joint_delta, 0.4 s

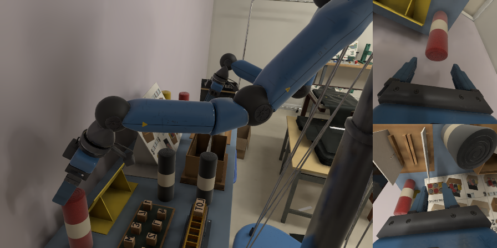R joints -2 -2 112 4 -90 -10, 488 -190 196, 34 7 -94, -21 98 0, 36. L joints 30 34 61 7 -64 -13, 670 535 221, 50 17 -85, -32 95 0, 86. Torso joints 832. Camera 291 915 626, 23 -87 -44, -96 -28 6

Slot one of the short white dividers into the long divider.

R509495458476548554500
